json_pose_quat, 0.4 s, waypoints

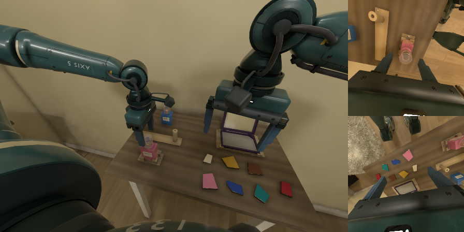R 352 14 1016, 0 0 -100, 0 100 0, 110. L 333 268 916, 0 -1 -100, -97 -24 0, 68. Base. Camera 106 40 1229, 71 37 -60, 47 -88 0
{"right": {"position": [0.352, 0.014, 1.016], "rotation": [0.000, 0.000, -1.000, 0.000], "gripper": 0.110}, "left": {"position": [0.333, 0.268, 0.916], "rotation": [0.001, 0.787, -0.617, 0.003], "gripper": 0.068}, "base": [0.000, 0.000, 0.000]}

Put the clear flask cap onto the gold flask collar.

{"left": {"position": [0.325, 0.272, 0.969], "gripper": 0.079}}
